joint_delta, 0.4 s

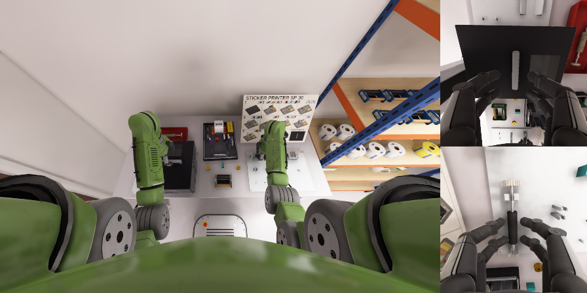R joints 7 -5 38 63 139 120 -48, 493 -246 42, -1 0 -100, -100 -1 1, 24, tips 18 -22 146, 18 19 146, -18 19 146, -18 -18 146. L joints 10 -37 79 72 118 151 -72, 409 252 188, 0 0 -100, 100 0 0, 46, tips 18 31 147, 18 -31 147, -18 -31 146, -18 31 147. Torso joints 847. Base. Head 0 60. Camera 100 0 827, 50 0 -87, 0 -100 0

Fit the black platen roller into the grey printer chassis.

R500503491498508486508504t500499501i500503501m500503501r500497501 L500500500500500500500501t500499500i500500499m500500500r500500500 B500500500
